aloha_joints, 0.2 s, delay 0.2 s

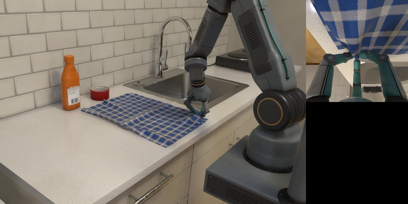R joints 14 27 131 -62 30 58, 410 -183 926, 0 -37 -93, 87 -46 19, 14, tips 0 -16 144, 13 8 144, -12 7 144. Torso joints 536. Camera -139 882 1412, 56 -74 -36, -78 -62 5
[0.252, 0.464, 2.294, -1.085, 0.531, 1.013, 0.10, 0.000, -0.016, 0.144, 0.013, 0.008, 0.144, -0.012, 0.007, 0.144, 0.536]

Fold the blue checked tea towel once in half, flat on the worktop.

[0.246, 0.472, 2.286, -1.085, 0.531, 1.019, 0.00, 0.000, -0.012, 0.144, 0.009, 0.005, 0.143, -0.007, 0.004, 0.142, 0.536]
